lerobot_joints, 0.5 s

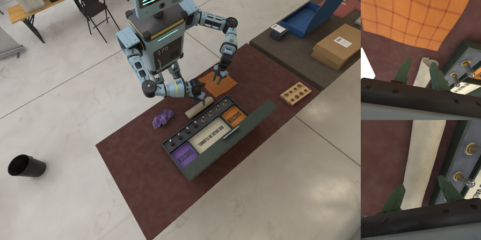R joints 86 17 -89 83 -112 77 -49, 509 -38 886, 13 7 -99, 88 46 15, 72. L joints 82 48 -82 102 87 -70 -39, 458 181 923, 0 -34 -94, 100 0 0, 40. Torso joints 494. Base. Camera 1061 -513 2036, -41 21 -89, 60 80 -9
{"right_j1.pos": 85.5, "right_j2.pos": 17.0, "right_j3.pos": -89.5, "right_j4.pos": 83.1, "right_j5.pos": -112.1, "right_j6.pos": 77.0, "right_j7.pos": -49.5, "right_grip.pos": 65, "left_j1.pos": 82.3, "left_j2.pos": 48.2, "left_j3.pos": -82.0, "left_j4.pos": 102.0, "left_j5.pos": 87.3, "left_j6.pos": -69.5, "left_j7.pos": -39.1, "left_grip.pos": 36, "t1.pos": 493.6, "forward.pos": 0.0, "left.pos": 0.0, "turn_left.pos": 0.0}

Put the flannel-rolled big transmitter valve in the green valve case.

{"right_j1.pos": 83.9, "right_j2.pos": 17.3, "right_j3.pos": -89.4, "right_j4.pos": 86.4, "right_j5.pos": -120.1, "right_j6.pos": 77.8, "right_j7.pos": -27.5, "right_grip.pos": 65, "left_j1.pos": 82.3, "left_j2.pos": 48.1, "left_j3.pos": -82.0, "left_j4.pos": 102.0, "left_j5.pos": 87.3, "left_j6.pos": -69.6, "left_j7.pos": -39.1, "left_grip.pos": 36, "t1.pos": 493.6, "forward.pos": -0.1, "left.pos": -0.2, "turn_left.pos": 0.0}
